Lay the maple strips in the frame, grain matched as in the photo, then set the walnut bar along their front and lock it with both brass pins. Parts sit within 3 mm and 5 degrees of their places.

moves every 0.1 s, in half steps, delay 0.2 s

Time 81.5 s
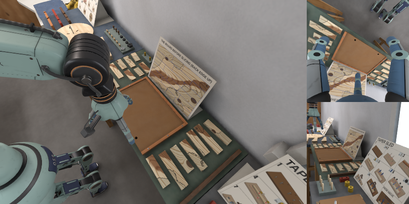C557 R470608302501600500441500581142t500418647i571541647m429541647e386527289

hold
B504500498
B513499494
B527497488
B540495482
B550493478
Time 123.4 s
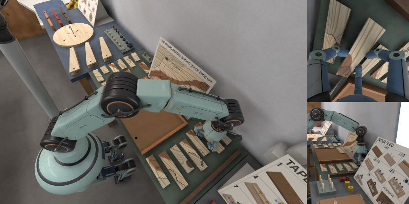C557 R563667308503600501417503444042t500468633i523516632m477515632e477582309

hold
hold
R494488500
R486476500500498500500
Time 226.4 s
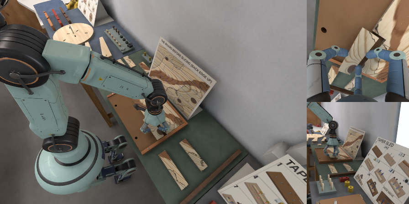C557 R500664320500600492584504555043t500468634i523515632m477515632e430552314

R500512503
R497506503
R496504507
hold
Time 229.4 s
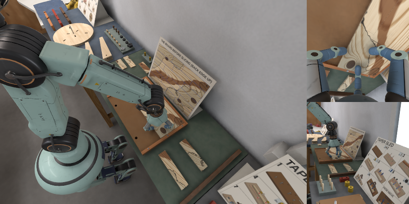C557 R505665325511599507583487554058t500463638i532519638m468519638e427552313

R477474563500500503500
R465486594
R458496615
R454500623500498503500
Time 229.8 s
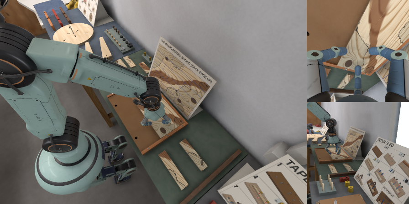C557 R501659334510599507583488554058t500463638i532519638m468519638e423551312

R453502628498498504500
R454504629498498504500
R453504628500500506500
R452502626500500506500
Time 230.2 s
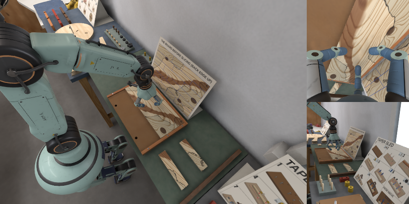C557 R491659361509599505583490555058t500463638i532519638m468519638e426552315

R453502625
R454502626500498503500
R459502631500498506500
R466502629500498506500
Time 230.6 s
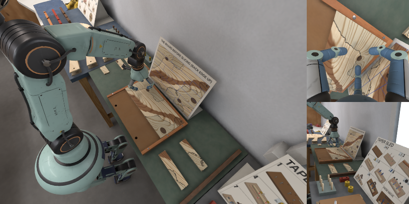C557 R481660388506600503583493555058t500463638i532519638m468519638e433555326

R481502628
R498502620500500503500
R529504600500500503500
R553510576
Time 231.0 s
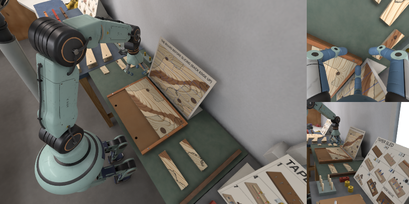C557 R475659415503600502583496556058t500463638i532519638m468519638e438564345

R559524554501500501500
R551538537
R532542519
R511536506
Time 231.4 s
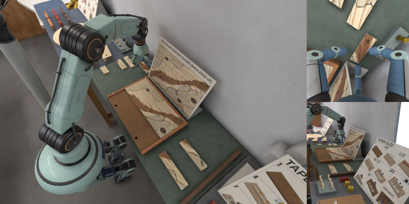C557 R485663431502600501583498556058t500463638i532519638m468519638e445576357

R500520500
hold
hold
hold
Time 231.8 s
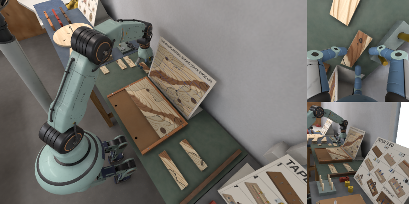C557 R487669432502600502583498556058t500463638i532519638m468519638e447578359

hold
R499510499
R496516498
R497514500
R500510500
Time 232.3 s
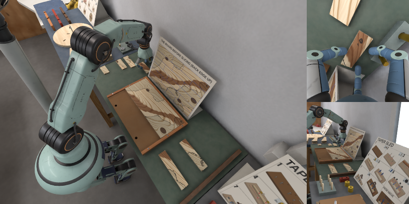C557 R487671432502600502583497556058t500463638i532519638m468519638e447579359

hold
R500502500
hold
Rt500499501
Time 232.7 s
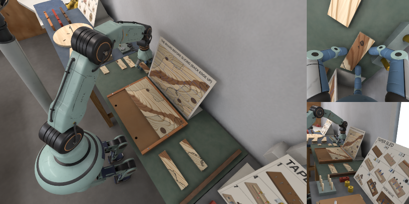C557 R487672432502600502582497556058t500464638i532519638m468519638e447579359

Rt500502499i495497494m505496494
R500504500t500509497i499499500m501499500
R500508500t500504499i496497499m504497499
R500510500t500504498i495497499m505497499
R500510500
hold
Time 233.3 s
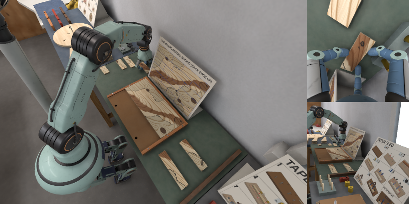C557 R487673432502600502583497556049t500468636i528517637m472517636e447579359

Rt500503499i497497498m503497498
Rm503497498
Ri497497498
R501502501t500505497i496497495m504497495
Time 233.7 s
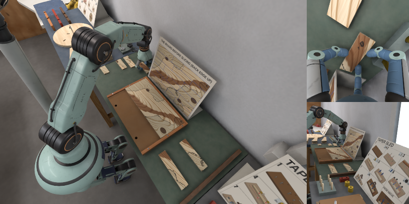C557 R487673432502600502583498556045t500467634i525516635m475516634e447579360

R501500501t500508496i495496495m505496495
R501496501
R500488500
R500480500
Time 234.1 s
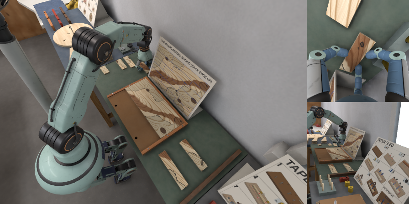C557 R487673432502600502583498556041t500468633i522516631m478515631e447579359

R500476500
R500476500
R500476500
R500484500
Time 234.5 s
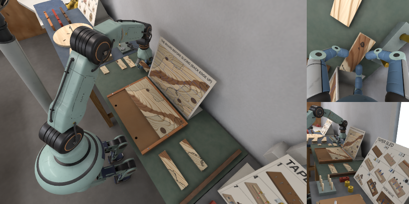C557 R487668432502600502583497556041t500469633i522516631m478516631e446578358

hold
hold
hold
R497488497
R490476493500498500500
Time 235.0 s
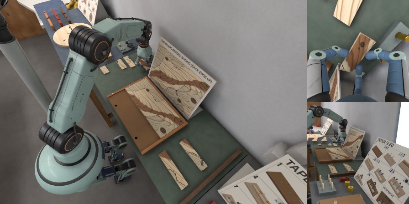C557 R487666432502600502583497556041t500469633i522516631m478516631e446577358

R465472478500490500500
R441476465500476500500
R430484459500446500500
R433492459501420501500
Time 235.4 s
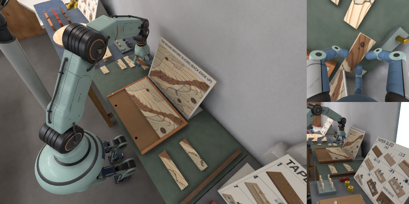C557 R478661426502600503574497568041t500469633i522516631m478516631e442571352

R443500460499408501500
R452500458499402501500
R459500454500402500500
R465500448500402500500
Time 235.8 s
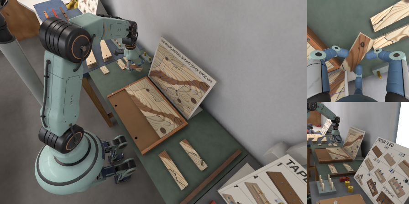C557 R466661417500600504514496599041t500469633i522516631m479516631e436563343

R469502444500402500500
R473502443500404500500
R477500439499404501500
R482498437499402501500
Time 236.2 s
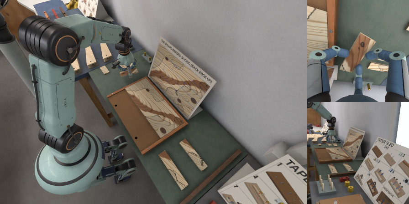C557 R460661407499600504452496587041t500469633i522516631m479516631e432557333

R486498436499402501500
R489500433499402501500
R493500432499402501500
R495500431499402501500
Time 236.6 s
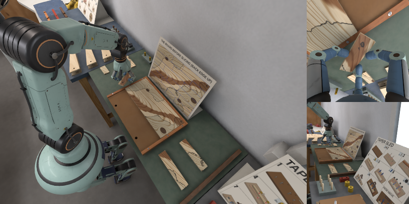C557 R456661391496600502403496524041t500469633i522516631m479516631e428553323

R495500428499404501500
R496500424499408501500
R496506418500428500500
R498514419500456500500
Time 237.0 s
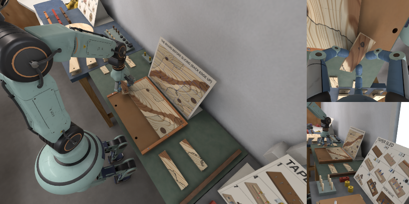C557 R456661377496600499407496464041t500469633i522516631m479516631e423551313

R497518439499478501500
R498520469
R499512490
R500504497
